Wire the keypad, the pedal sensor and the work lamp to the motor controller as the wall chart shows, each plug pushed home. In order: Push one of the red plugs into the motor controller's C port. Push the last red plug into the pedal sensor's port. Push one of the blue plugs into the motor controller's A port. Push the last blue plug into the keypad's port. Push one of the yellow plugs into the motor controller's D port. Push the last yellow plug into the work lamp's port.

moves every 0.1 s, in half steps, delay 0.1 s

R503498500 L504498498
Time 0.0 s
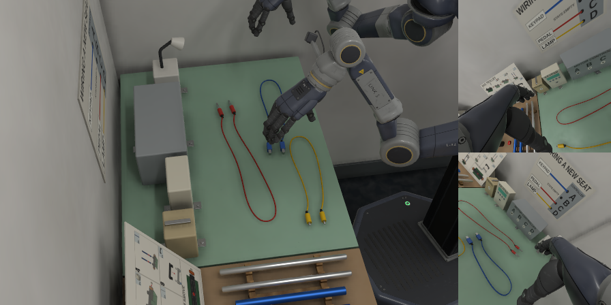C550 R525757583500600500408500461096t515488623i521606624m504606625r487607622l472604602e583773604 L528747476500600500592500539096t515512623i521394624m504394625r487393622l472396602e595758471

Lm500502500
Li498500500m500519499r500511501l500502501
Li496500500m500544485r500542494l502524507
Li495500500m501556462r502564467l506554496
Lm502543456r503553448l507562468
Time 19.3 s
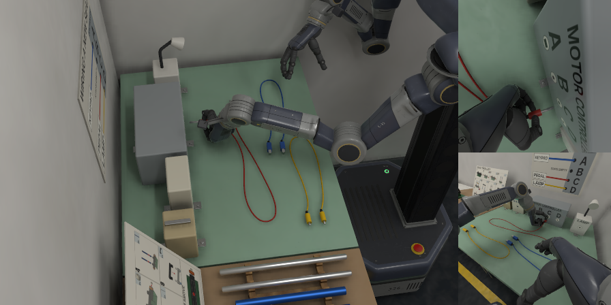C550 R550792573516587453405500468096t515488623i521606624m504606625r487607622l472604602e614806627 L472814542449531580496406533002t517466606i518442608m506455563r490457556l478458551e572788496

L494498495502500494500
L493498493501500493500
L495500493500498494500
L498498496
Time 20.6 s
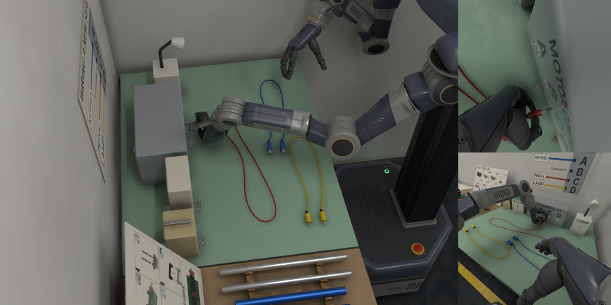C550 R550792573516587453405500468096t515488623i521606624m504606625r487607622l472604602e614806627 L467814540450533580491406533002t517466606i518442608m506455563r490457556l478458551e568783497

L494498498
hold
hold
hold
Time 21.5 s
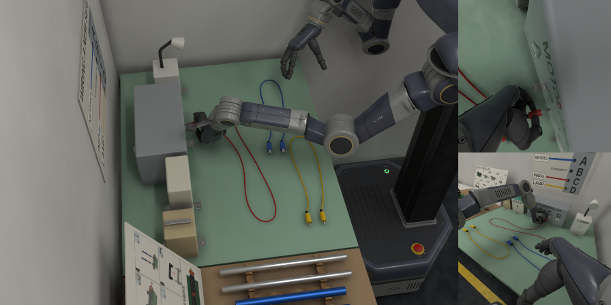C550 R550792573516587453405500468096t515488623i521606624m504606625r487607622l472604602e614806627 L466814540450533580491406533002t517466606i519442608m506455563r490457556l478458551e566782497

L491496498t502487494i501513493
L489496498t503485492i503514491
L486496495500500500500t503483491i502516490
L484494497t504481489i498518487
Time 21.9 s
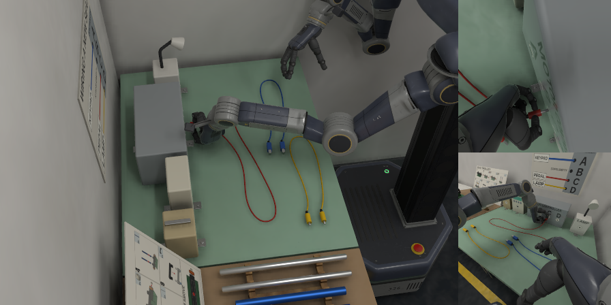C550 R550792573516587453405500468096t515488623i521606624m504606625r487607622l472604602e614806627 L465814540450533580491406533002t516466606i524442609m506455563r490457556l478458551e565780498

L487496497i503519487
L486496495
L484496494t506481489
L481496494
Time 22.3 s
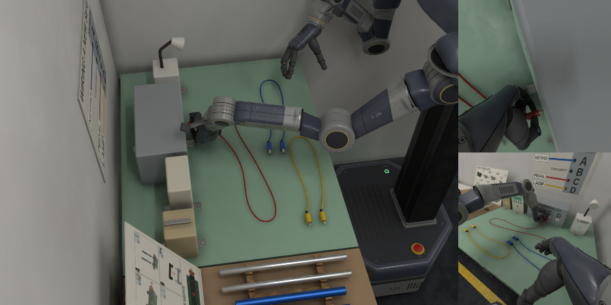C550 R550792573516587453405500468096t515488623i521606624m504606625r487607622l472604602e614806627 L463814540450533580490406533002t515465606i519442609m506455563r490457556l478458551e563777499

L480496496
L481494494
L484494494
L487494494
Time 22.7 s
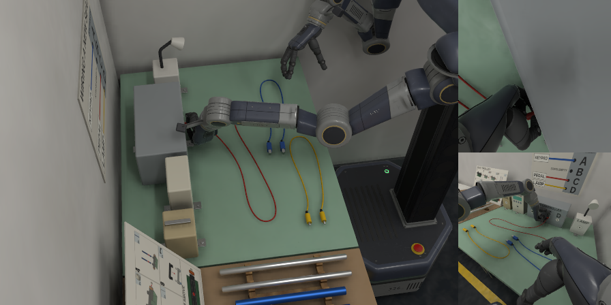C550 R550792573516587453405500468096t515488623i521606624m504606625r487607622l472604602e614806627 L460814540450533580490406533002t515465606i519442609m506455563r490457556l478458551e560774499

Lt505481489
hold
L487494494
hold
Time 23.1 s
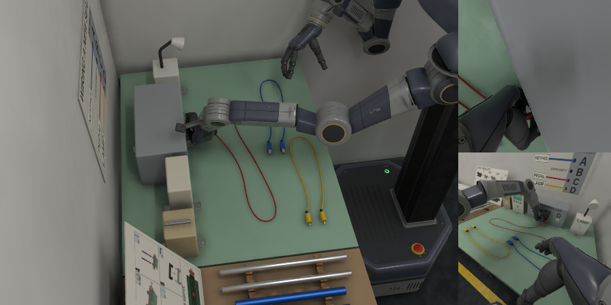C550 R550792573516587453405500468096t515488623i521606624m504606625r487607622l472604602e614806627 L459814540450533580490406533001t514465606i519442609m506455563r490457556l478458551e560773500

hold
L494494495
L500494494t505486493i503515491
L504494496t502495498i501505497
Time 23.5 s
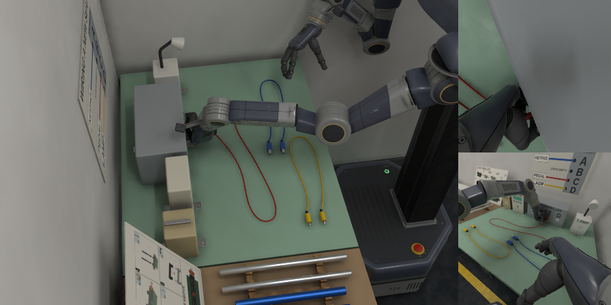C550 R550792573516587453405500468096t515488623i521606624m504606625r487607622l472604602e614806627 L459814540450533580490406533001t514465606i519442609m506455563r490457556l478458551e560774499

L505494497t500501500i500499500
Lt500502500i500498500
L505494494t500504501i500497499
L513486474t500505501i500496499
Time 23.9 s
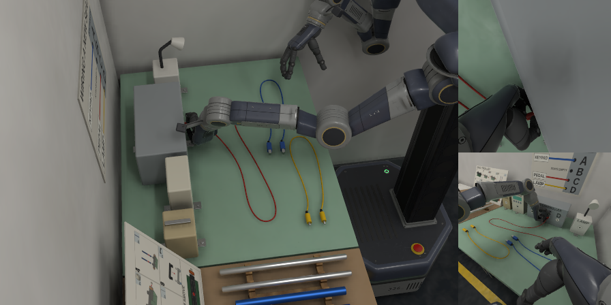C550 R550792573516587453405500468096t515488623i521606624m504606625r487607622l472604602e614806627 L460814539450533580491406533003t514466606i518441609m506455563r490457556l478458551e561775499

L524474455t501508500i499490499m500501505r500502504l501502502
L541456456t502506500i499492500m500502507r500501503l501503503
L556440470i499496500m500501508r500502507l500501504e529534467
L564432482t502501500m500500506r500501504l500501503
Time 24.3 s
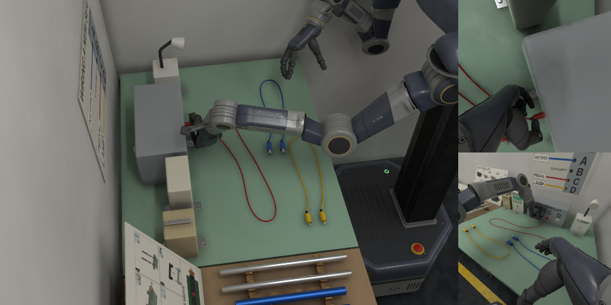C550 R550792573516587453405500468096t515488623i521606624m504606625r487607622l472604602e614806627 L465808532449533580491406533014t515473606i518432608m506456567r490458558l479460553e565780494

L563432492m500500505
L554444497r500500502l500500502
L540460498r500500502l500500502
L521478497r500500502
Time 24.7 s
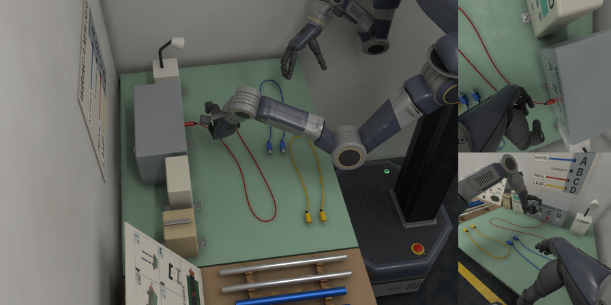C550 R550792573516587453405500468096t515488623i521606624m504606625r487607622l472604602e614806627 L479793529449533580491406533015t517474606i517432608m506457574r490459563l478461556e571786490

Lr500500502l501500502
hold
Ll501500502
Lr500501501
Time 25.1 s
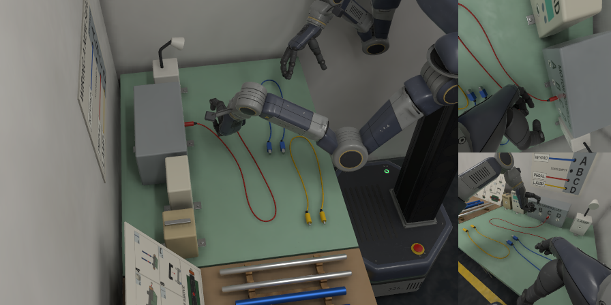C550 R550792573516587453405500468096t515488623i521606624m504606625r487607622l472604602e614806627 L480791529450533580491406533015t517474606i517432608m506457574r490459565l479461559e571786490

Ll500500501
B500504500
B500514500
B501529500
B501542500
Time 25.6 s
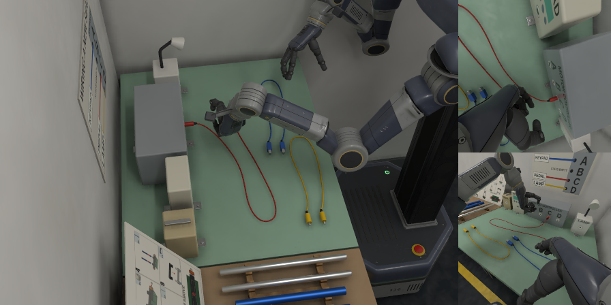C550 R550792571516586452405500468096t515488623i521606624m504606625r487607622l472604602e615806624 L480791527450533580491406533015t517474606i517432608m506457574r490460566l479461560e571786487

B501552500
B500556501
B500555501
B501550500
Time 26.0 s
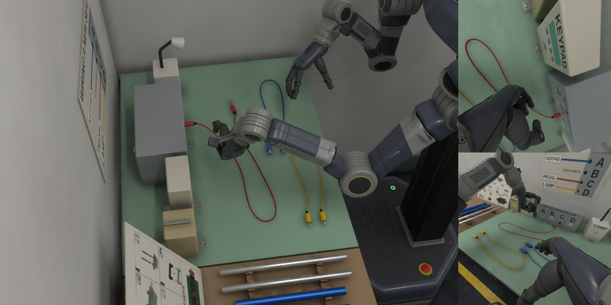C550 R553792548516587453405500468096t515488623i521606624m504606625r487607622l472604602e617806603 L483791504450533580491406533015t517474606i517432608m506457574r490460566l479461560e574786465

L502498507 B501540500
B500527500
B500513500
hold
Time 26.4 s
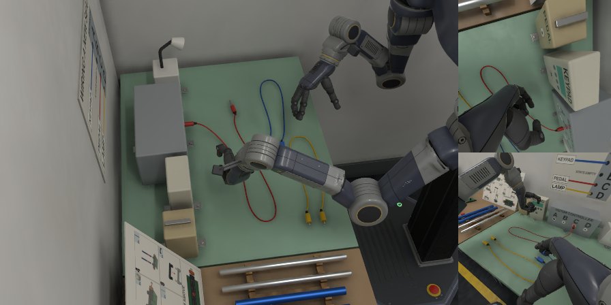C550 R555792529516587453405500468096t515488623i521606624m504606625r487607622l472604602e619806584 L485791485450533580491406532015t517474606i517432608m506457574r490460566l479461560e576786447

hold
hold
hold
hold
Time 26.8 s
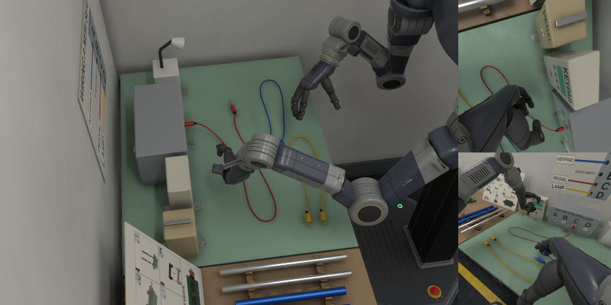C550 R555792531516587453405500468096t515488623i521606624m504606625r487607622l472604602e619806585 L485791487450533580491406533015t517474606i517432608m506457574r490460566l479461560e576786447

hold
hold
hold
R485486511500512494500e467484546
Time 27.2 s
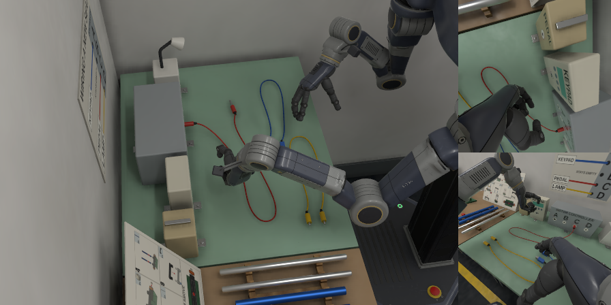C550 R555792530516587453405500468096t515488623i521606624m504606625r487607622l472604602e619806584 L485791486450533580491406533015t517474606i517432608m506457574r490460566l479461560e576786447

R465470522499524489500e431466584
R444452533499528489500e401448594
R430436543498526490500
R425426543497522492500
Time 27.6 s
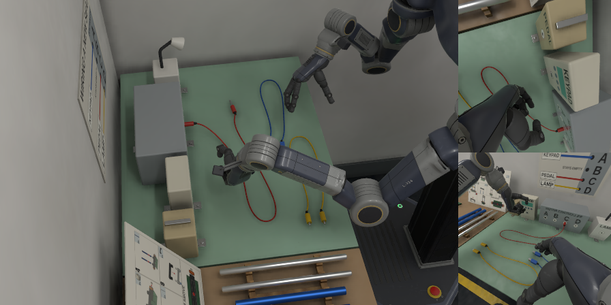C550 R545784536514586450401507484096t515488623i521606624m504606625r487607622l472604602e600795603 L485791486450533580491406533015t517474606i517432608m506457574r490460566l479461560e576786447

R425426543497522492500
R426426544497520492500
R426426547498520493500e435424534
R425428546498520493500e444424528
